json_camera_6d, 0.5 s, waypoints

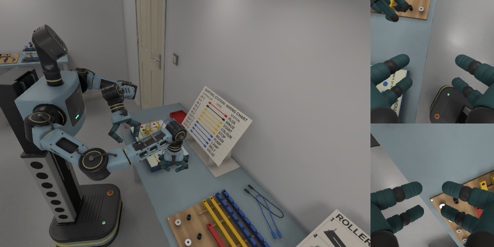R -58 211 888, -9 81 58, 100 7 6, 22, tips 19 -19 109, 19 19 109, -19 19 109, -19 -19 109. L -256 72 870, 32 95 5, -79 29 -53, 56, tips 19 36 119, 19 -36 119, -19 -36 119, -19 37 119. Base. Camera 862, 9 -81 -58
{"right": {"position": [-0.058, 0.211, 0.888], "rotation": [-0.004, -0.579, 0.815, 0.996, 0.073, 0.056], "gripper": 0.022, "thumb": [0.019, -0.019, 0.109], "index": [0.019, 0.019, 0.109], "middle": [-0.019, 0.019, 0.109], "ring": [-0.019, -0.019, 0.109]}, "left": {"position": [-0.256, 0.072, 0.870], "rotation": [0.518, -0.132, -0.845, -0.794, 0.295, -0.532], "gripper": 0.056, "thumb": [0.019, 0.036, 0.119], "index": [0.019, -0.036, 0.119], "middle": [-0.019, -0.036, 0.119], "ring": [-0.019, 0.037, 0.119]}, "base": [0.000, 0.000, 0.000]}

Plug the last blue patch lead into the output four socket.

{"right": {"position": [-0.057, 0.212, 0.888], "rotation": [-0.004, -0.579, 0.815, 0.996, 0.075, 0.057], "gripper": 0.022, "thumb": [0.019, -0.019, 0.109], "index": [0.019, 0.019, 0.109], "middle": [-0.019, 0.019, 0.109], "ring": [-0.019, -0.019, 0.109]}, "left": {"position": [-0.254, 0.073, 0.870], "rotation": [0.519, -0.131, -0.845, -0.793, 0.294, -0.533], "gripper": 0.057, "thumb": [0.019, 0.036, 0.119], "index": [0.019, -0.037, 0.119], "middle": [-0.019, -0.037, 0.119], "ring": [-0.019, 0.037, 0.119]}, "base": [0.113, -0.087, 0.035]}
